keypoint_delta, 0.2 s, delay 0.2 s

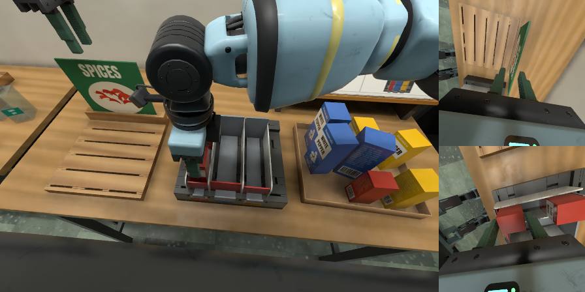R -44 324 201, -1 100 0, 9 0 100, 58. L -295 194 407, 0 100 0, 8 0 100, 28. Base. Camera 1283, 0 81 58, 100 0 0

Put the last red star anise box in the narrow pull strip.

R500496500500499496500499505 L500500500 B500500500
